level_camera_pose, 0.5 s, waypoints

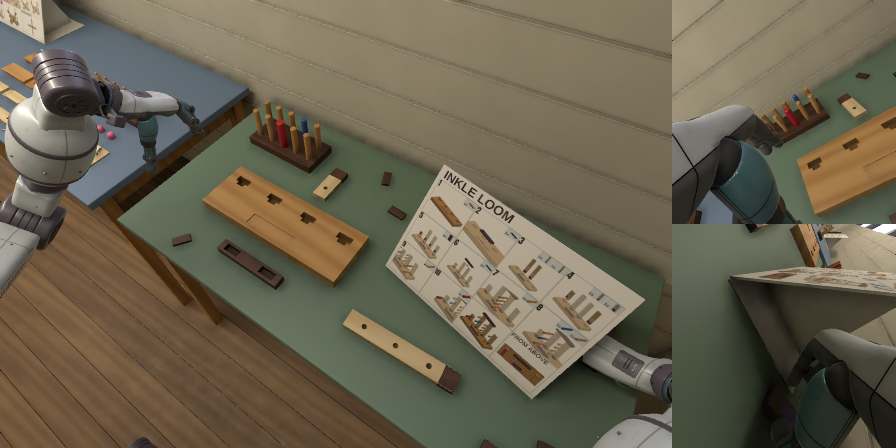R 534 844 254, 32 87 38, -76 0 65, 29, tips 24 24 134, 24 93 135, 8 54 92. L -383 587 650, 0 100 0, -53 0 -85, 119, tips 21 14 152, 30 -130 154, 6 -130 154. Base. Camera 1637, -2 81 59, 100 3 0
R633711313532587538424500565029t500500500i500500500m500500500 L404647413500600500447500415119t500500500i500500500m500500500 B500500500

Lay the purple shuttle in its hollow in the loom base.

R633714313532586538424500565030
